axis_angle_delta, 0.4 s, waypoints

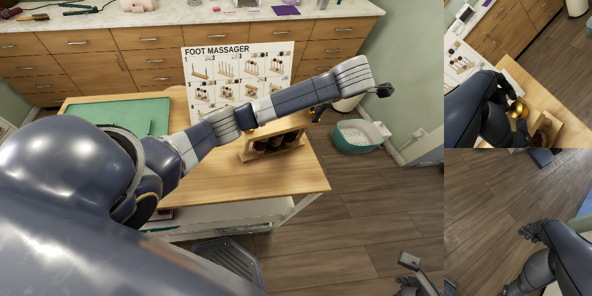R 276 -329 888, -17 12 -98, 80 -56 -21, 96, tips 15 -12 123, 21 106 124, 4 106 125, -13 107 122, -28 104 102. L 616 28 1019, 1 -1 -100, -91 -41 0, 20, tips 17 -23 106, 17 -71 108, 7 -43 74, -10 -40 66, -22 -39 59. Base. Head 33 56. Camera 93 39 1446, 47 31 -83, 55 -83 0

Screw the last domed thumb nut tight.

right position: 0.0 -0.1 0.0; rotation: 1.00 -0.05 0.04 0.1
left position: -0.2 -0.1 0.0; rotation: 0.03 0.01 1.00 23.9; gripper: 2.0; thumb: 0.1 0.0 0.0; index: 0.0 -0.1 -0.1; middle: 0.0 0.0 0.0; little: 0.0 0.0 0.0
base: 0.0 0.0 0.0
head: -0.1 0.0
